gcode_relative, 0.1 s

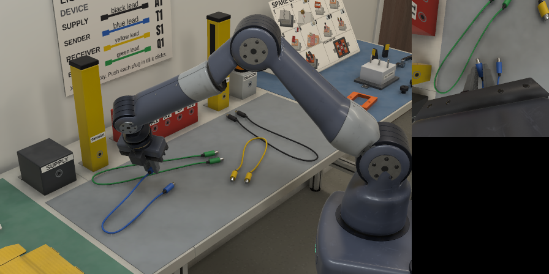R 611 -54 860, -4 -45 -89, -100 9 0, 14. Base. Camera 147 1142 1660, 23 -84 -49, -97 -25 -1

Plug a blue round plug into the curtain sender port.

G91 G1 X4.3 Y-0.4 Z1.4 A0.0 B0.0 C3.4 S0.0
